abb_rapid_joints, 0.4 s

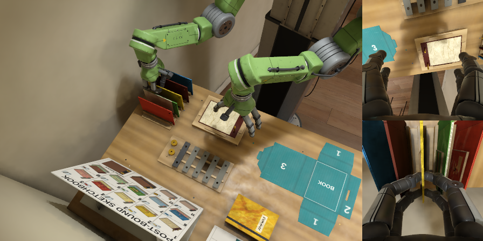R joints 15 -11 35 88 118 149 91, 434 -295 104, -1 0 -100, 98 22 -1, 0, tips 18 -5 144, 18 7 146, -18 7 146, -18 -7 145. L joints -26 -30 70 77 110 160 -135, 385 50 175, 0 0 -100, 0 -100 0, 126, tips 18 74 147, 18 -74 147, -18 -74 147, -18 74 147. Torso joints 815. Base. Camera 779 253 1014, -28 -36 -89, -66 75 -9
T_ROB_R: MoveAbsJ [15.2,-10.7,35.4,88.3,118.5,149.3,91.0], vmax, fine, tool0;
T_ROB_R: g_MoveTo 0.0;
T_ROB_R: Set_thumb [18.4,-5.2,144.2];
T_ROB_R: Set_index [18.4,7.5,145.7];
T_ROB_R: Set_middle [-18.4,7.5,145.6];
T_ROB_R: Set_ring [-18.4,-6.9,144.8];
T_ROB_L: MoveAbsJ [-25.8,-30.3,69.7,77.4,109.6,159.8,-134.6], vmax, fine, tool0;
T_ROB_L: g_MoveTo 126.1;
T_ROB_L: Set_thumb [18.4,74.0,146.6];
T_ROB_L: Set_index [18.4,-74.1,146.5];
T_ROB_L: Set_middle [-18.4,-74.1,146.5];
T_ROB_L: Set_ring [-18.4,74.1,146.5];
Set_torso [814.8];
Set_base [0.0,0.0,0.0];

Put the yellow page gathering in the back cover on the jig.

T_ROB_R: MoveAbsJ [15.3,-11.4,37.4,88.0,117.1,151.3,89.3], vmax, fine, tool0;
T_ROB_R: g_MoveTo 0.2;
T_ROB_R: Set_thumb [18.4,21.5,125.6];
T_ROB_R: Set_index [18.4,-34.3,111.3];
T_ROB_R: Set_middle [-18.4,-34.0,111.8];
T_ROB_R: Set_ring [-18.4,33.6,113.3];
Set_base [0.1,-0.1,0.0];
